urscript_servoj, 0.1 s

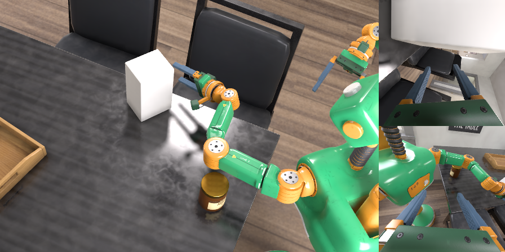R joints 118 44 -86 79 -16 96 -65, 279 -51 242, -42 73 -53, 85 52 4, 80. L joints 82 44 -83 87 13 -67 2, 609 288 103, 88 38 -28, 18 27 94, 59. Torso joints 729. Camera -397 743 1349, 52 -27 -81, -36 -93 7
servoj([2.0643, 0.7602, -1.5034, 1.3825, -0.2832, 1.6708, -1.1358]) # right
rq_move(0) # right
servoj([1.4385, 0.7741, -1.4560, 1.5138, 0.2184, -1.1660, 0.0366]) # left
rq_move(66) # left
set_torso([0.729])

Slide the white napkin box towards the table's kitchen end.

servoj([2.0631, 0.7610, -1.5029, 1.3826, -0.2814, 1.6715, -1.1366]) # right
servoj([1.4502, 0.5859, -1.4744, 1.1181, 0.2603, -1.0741, -0.0673]) # left
